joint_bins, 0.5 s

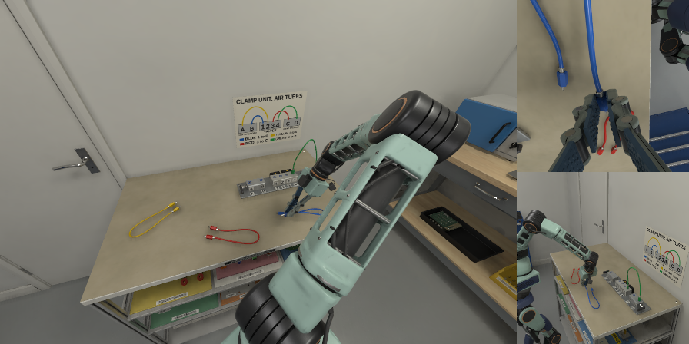R joints 93 44 36 101 -2 61 53, 283 -337 958, 18 45 -88, -93 38 0, 12. Torso joints 406. Base. Head -40 39. Camera -14 80 1554, 60 -50 -63, -64 -77 0

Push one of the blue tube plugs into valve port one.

120 128 136 111 97 164 91 0 127 128 128 128 128 128
